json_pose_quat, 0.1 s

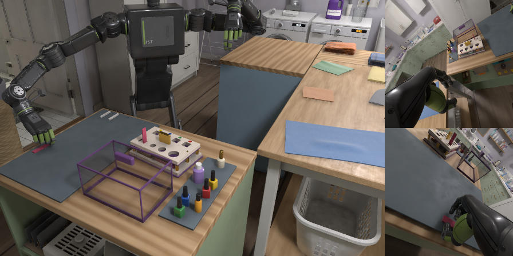R 493 -548 16, 0 1 -100, 76 65 1, 13, tips 17 27 106, 17 67 108, 7 43 74, -10 40 66, -21 39 59. L 400 249 325, 1 0 -100, -91 42 -1, 32, tips 15 -23 124, 24 -70 125, 7 -70 125, -10 -41 66, -21 -39 60. Base. Camera 1659 -317 698, -82 26 -50, 30 95 1
{"right": {"position": [0.493, -0.548, 0.016], "rotation": [0.002, -0.420, -0.908, -0.004], "gripper": 0.013, "thumb": [0.017, 0.027, 0.106], "index": [0.017, 0.067, 0.108], "middle": [0.007, 0.043, 0.074], "ring": [-0.010, 0.040, 0.066], "little": [-0.021, 0.039, 0.059]}, "left": {"position": [0.400, 0.249, 0.325], "rotation": [0.003, -0.537, 0.843, -0.002], "gripper": 0.032, "thumb": [0.015, -0.023, 0.124], "index": [0.024, -0.070, 0.125], "middle": [0.007, -0.070, 0.125], "ring": [-0.010, -0.041, 0.066], "little": [-0.021, -0.039, 0.060]}, "base": [0.000, 0.000, 0.000]}

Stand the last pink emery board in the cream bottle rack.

{"right": {"position": [0.494, -0.548, 0.014], "rotation": [0.000, -0.416, -0.909, -0.001], "gripper": 0.012, "index": [0.017, 0.066, 0.108], "middle": [0.007, 0.043, 0.073]}, "left": {"position": [0.400, 0.248, 0.325], "rotation": [0.003, -0.537, 0.843, -0.003]}}
